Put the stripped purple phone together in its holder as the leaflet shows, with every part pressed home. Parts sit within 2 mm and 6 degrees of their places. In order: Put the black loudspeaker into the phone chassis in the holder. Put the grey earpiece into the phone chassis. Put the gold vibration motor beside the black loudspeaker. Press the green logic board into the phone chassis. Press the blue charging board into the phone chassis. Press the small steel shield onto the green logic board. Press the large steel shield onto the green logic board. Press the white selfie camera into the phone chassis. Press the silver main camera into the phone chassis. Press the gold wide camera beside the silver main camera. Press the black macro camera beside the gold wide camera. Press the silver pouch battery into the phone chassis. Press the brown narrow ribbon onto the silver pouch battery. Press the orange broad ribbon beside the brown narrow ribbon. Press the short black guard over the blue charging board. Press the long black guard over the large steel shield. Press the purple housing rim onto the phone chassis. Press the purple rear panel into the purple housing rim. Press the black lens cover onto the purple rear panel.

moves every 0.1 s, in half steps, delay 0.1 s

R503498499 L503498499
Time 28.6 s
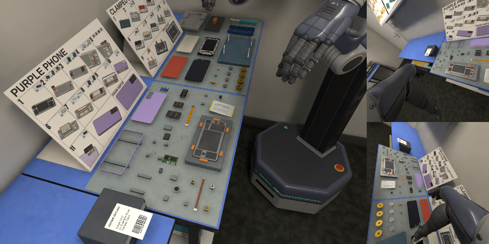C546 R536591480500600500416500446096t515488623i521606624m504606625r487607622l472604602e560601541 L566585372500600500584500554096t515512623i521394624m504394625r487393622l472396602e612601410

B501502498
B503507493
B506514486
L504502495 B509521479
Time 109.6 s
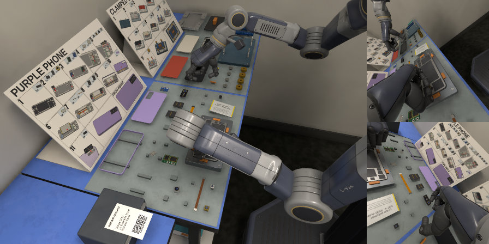C546 R517645443500600500404500474026t516518606i517575607m506544575r490540566l479539560e615618455 L513655369500600499473500404000t518465607i519446608m507456565r490458557l478459552e567632319

L501504496502498501500
L501504496
L501504496
L501506498
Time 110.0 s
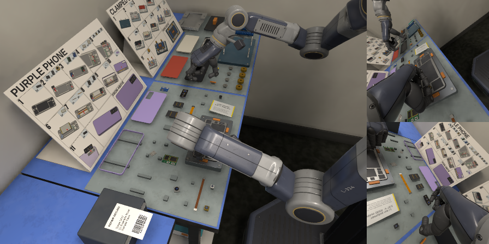C546 R517645443500600500404500474026t516518606i517575607m506544575r490540566l479539560e615618455 L513656369500600500474500404000t518465607i519446608m507456565r490458557l478459552e568632318

L501506498
hold
L501502498
hold
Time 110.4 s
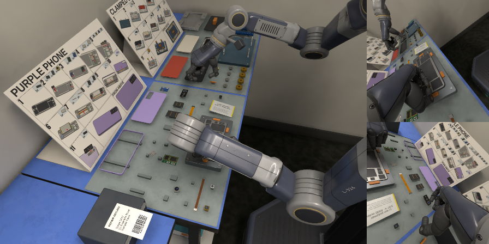C546 R517645443500600500404500474026t516518606i517575607m506544575r490540566l479539560e615618455 L513657369500600500473500404000t518465607i519446608m507456565r490458557l478459552e568633318

L501500498
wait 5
Lt500497499i500502499
Lt500499500i500501500
L501498496t500502500i500498500
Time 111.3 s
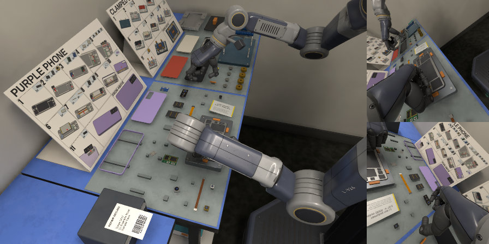C546 R517645443500600500404500474026t516518606i517575607m506544575r490540566l479539560e615618455 L513657369500600500473500404000t518465607i519446608m507456565r490458557l478459552e568633318

Lt500503500i500497500
L503500499t500505500i499494500
Lt500501500i499494500m500501504r500500502l501502502
Lm500501505l501502503
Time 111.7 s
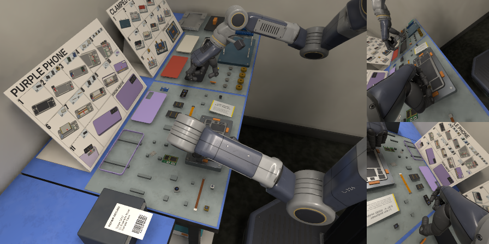C546 R517645443500600500404500474026t516518606i517575607m506544575r490540566l479539560e615618455 L513657368500600500474500404004t517469607i519442608m507456565r490458557l478459552e569633318

Li500497500m500500505
L501498498i500499500r500500502
Ll500500501
L501496498m500500501r500500502l500500502
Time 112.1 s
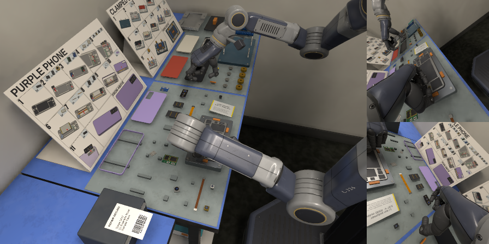C546 R517645443500600500404500474026t516518606i517575607m506544575r490540566l479539560e615618455 L513657369500600500473500404005t517467607i518438608m507456570r490458560l479461555e569633318

L501494498m500500502r500500502l500500503
L501490498i500501500m499500503
L501488498r500500502
Ll500500502
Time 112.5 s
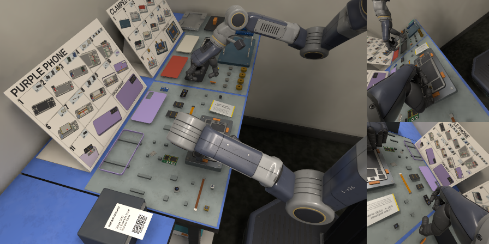C546 R517645443500600500404500474026t516518606i517575607m506544575r490540566l479539560e615618455 L513656368500600500474500404005t518467607i518439608m506456573r490458563l479461558e568632318

L503496499m500500501r500500502
hold
Lr500501501
L501500498
Lt500499499i500502499r500501501
L501502496t500496498i500504498m500500498r500501499l500500498
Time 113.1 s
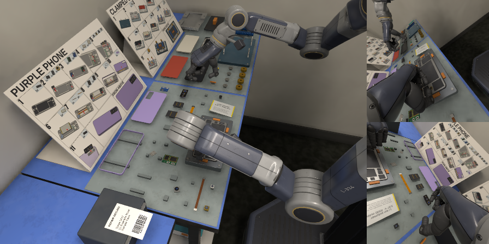C546 R517645443500600500404500474026t516518606i517575607m506544575r490540566l479539560e615618455 L513655369500600500473500404004t518467607i518439608m506457574r490459565l479461559e568632318

L501502496t500499500i500501500m500500501r500501501l501500500
L501502496t500498499i500502499m500500499r499500500
L501502496t500499501i500502501m500500501r500500501l500500501
L502504494t500497500i501504500m500500501
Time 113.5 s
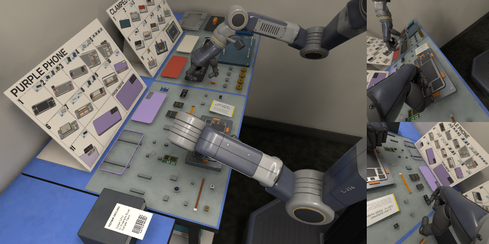C546 R517645443500600500404500474026t516518606i517575607m506544575r490540566l479539560e615618455 L513656368500600500473500404001t518465606i518441607m506457573r490460565l479461559e568632318

Lt500497501i500504501
Lt500497500i501505500
Li500505500
Lt500497500
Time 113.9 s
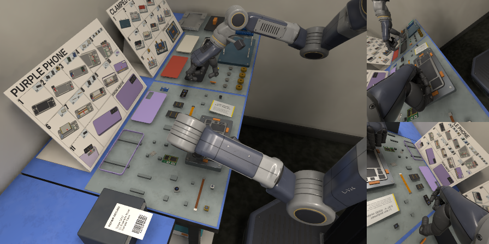C546 R517645443500600500404500474026t516518606i517575607m506544575r490540566l479539560e615618455 L513656368500600500473500404000t518462607i519445608m506457574r490460566l479461559e568633318

Lt500497500
Lt500496500
Lt500499498i501503498
L501502498t500497497i501505497m500500497r500500497l500500498
L501506498l501500497
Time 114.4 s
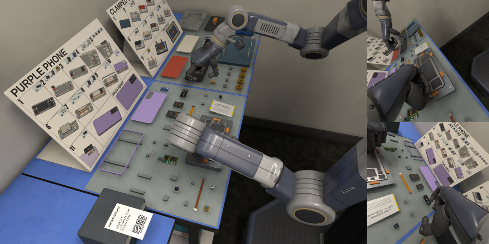C546 R517645443500600500404500474026t516518606i517575607m506544575r490540566l479539560e615618455 L513656368500600500473500404000t517460607i519448608m506457574r490460566l479461559e568633318

L501510498m500500497r500500497
L503510499m500500497r500500497l501499497
L503512499m500500497r500500497
L501512496t501496499m500500497l500500498
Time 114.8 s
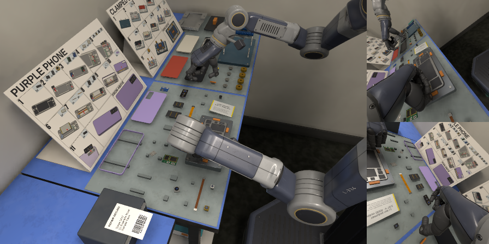C546 R517645443500600500404500474026t516518606i517575607m506544575r490540566l479539560e615618455 L513657368500600501473501404000t517460605i519450606m506457571r490460562l479461556e569633318

Lm500500497r500499497l500500498
L501510496m500500497
hold
Lm500499498r499499499l500499499
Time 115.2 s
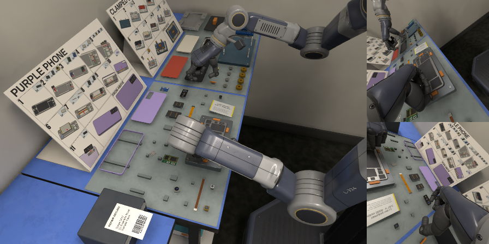C546 R517645443500600500404500474026t516518606i517575607m506544575r490540566l479539560e615618455 L513657368500600501473501404000t517460605i520450606m506457566r491459558l479460553e569633318

hold
Lr499499499
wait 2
L500490496
L493472495
L473468498499502502500t500498499i500501499m500500502r500500502l500500501
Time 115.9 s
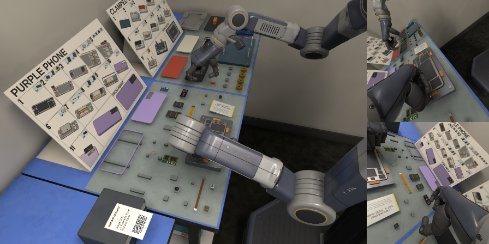C546 R517645443500600500404500474026t516518606i517575607m506544575r490540566l479539560e615618455 L513657368500600500473500404000t517460606i519449607m506456565r490458557l479459552e568633318

L454478498t500501500i500497500m500499504l500500503
L437488498500502500500t500510501i498487500m500500504r500500505l501503504
L429498497500504500500t500503500i499494500m500501507r500501503l501502506
L430508498t500510502i498489501m500502505r500501503
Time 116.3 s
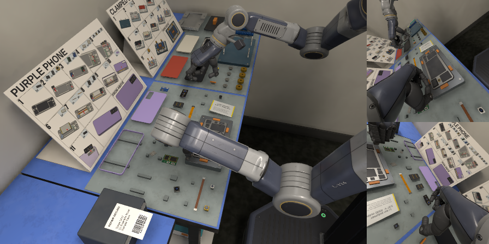C546 R517645443500600500404500474026t516518606i517575607m506544575r490540566l479539560e615618455 L504652368500600500472500404000t517462606i519445607m507455568r490458560l478460555e559628321

L441518497499502502500t500505500i499496500m500501504r500500502
L458528497t499512500i498488500r500500502
L477534498t499511499i499489499r500500502
L491522497i499491500
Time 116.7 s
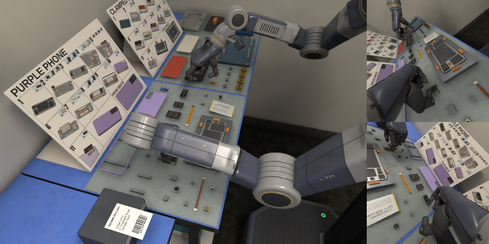C546 R517645443500600500404500474026t516518606i517575607m506544575r490540566l479539560e615618455 L490656367500600499470499405011t517472607i517434608m507457573r490459564l479461559e549622322

L499506497
Lr500501501
hold
L503500499
L503504499502502501500
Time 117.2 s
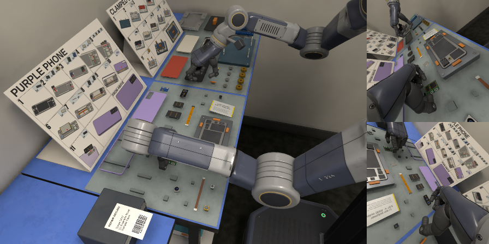C546 R517645443500600500404500474026t516518606i517575607m506544575r490540566l479539560e615618455 L489659367499600499470499405024t516480606i516425608m507457574r490460566l479461560e549622322

L503506499
L501508498
L501510498
L503510499
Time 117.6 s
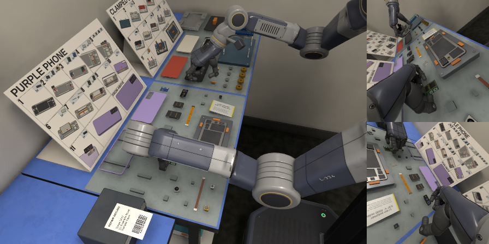C546 R517645443500600500404500474026t516518606i517575607m506544575r490540566l479539560e615618455 L489661367499600500469500405024t516480606i516425608m507457574r490460566l479461560e549622322

L503508499
L503506499
hold
L501502498
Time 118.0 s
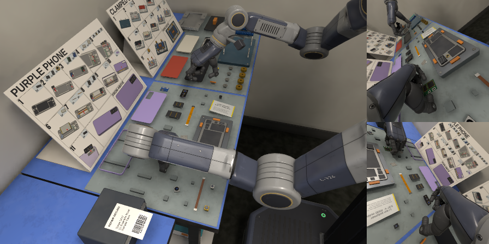C546 R517645443500600500404500474026t516518606i517575607m506544575r490540566l479539560e615618455 L489663367499600500469500405024t516480606i516425608m507457574r490460566l479461560e549622322

hold
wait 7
Lt500496500i500505500
hold
hold
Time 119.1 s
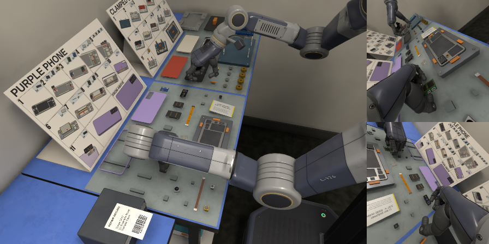C546 R517645443500600500404500474026t516518606i517575607m506544575r490540566l479539560e615618455 L489663367499600500469500405021t516479606i517428607m507457574r490460566l479461560e549622322

Lt501497500i501504500
Li501504501
Li500504501
L503500499t500498500i500504501
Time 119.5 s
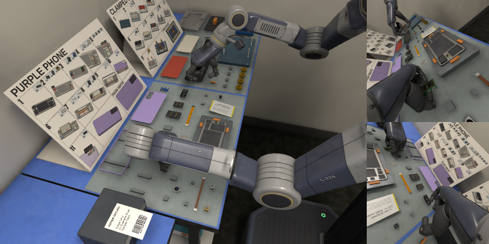C546 R517645443500600500404500474026t516518606i517575607m506544575r490540566l479539560e615618455 L489663367499600500469500405015t517475606i518433607m507457574r490460566l479461560e549622322

Lt500497500i500505500
L501502498t500500499i500501499
Lt500497498i501503498m500500498r500499498l500499498
Lm500500497r500500497l501500497
Lt500496499i501504499m500500497r500500497
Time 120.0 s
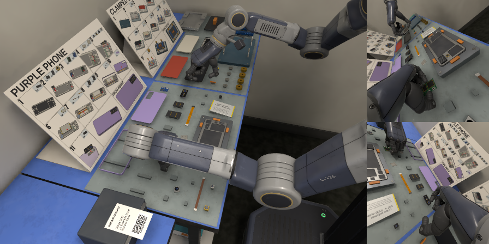C546 R517645443500600500404500474026t516518606i517575607m506544575r490540566l479539560e615618455 L489663367499600500469500405014t517474606i518434607m507457573r490459565l479461559e549622322

L503500499m500500497r500500497l501500497
Lm500500497r500500497
Lm500500497l500500498
Lm500500497r500500497l500500498
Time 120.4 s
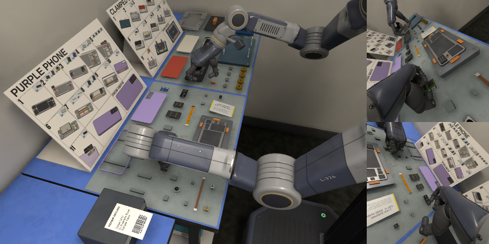C546 R517645443500600500404500474026t516518606i517575607m506544575r490540566l479539560e615618455 L489663367499600500470500405014t518474606i518433607m507457569r490460561l479461555e549622322

hold
L503496499m500499498r500499498l500499498
L503490499
L502482501
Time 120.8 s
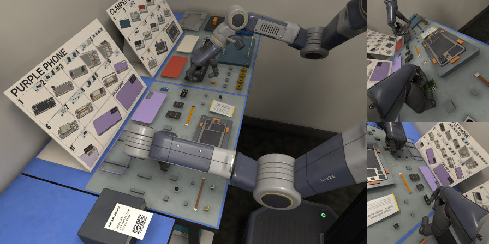C546 R517645443500600500404500474026t516518606i517575607m506544575r490540566l479539560e615618455 L489662367499600500469500405014t518474607i518433608m507456566r490459558l479460553e549622322

L502480501i500505498m500499499r500499499l500499499
L503480499
L501480498
L501480498
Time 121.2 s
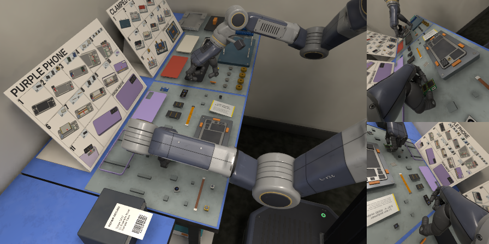C546 R517645443500600500404500474026t516518606i517575607m506544575r490540566l479539560e615618455 L489658367499600500469500405014t518474607i517433608m507455565r490458557l478459552e549622322

L501482498
L501486498
L503492499
hold
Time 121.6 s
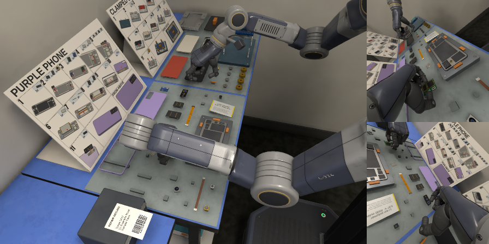C546 R517645443500600500404500474026t516518606i517575607m506544575r490540566l479539560e615618455 L489655367499600500469500405014t518474607i517433608m507455565r490458557l478459552e548621322

hold
hold
L512494507
L526488516
L537488520
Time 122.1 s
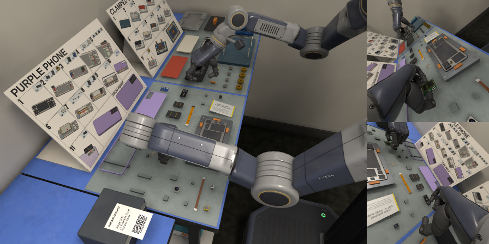C546 R517645443500600500404500474026t516518606i517575607m506544575r490540566l479539560e615618455 L490655368499600500469500405014t518474607i517433608m507455565r490458557l478459552e549622322

L542490524501502498500
L547494528
L548496531
L550500531
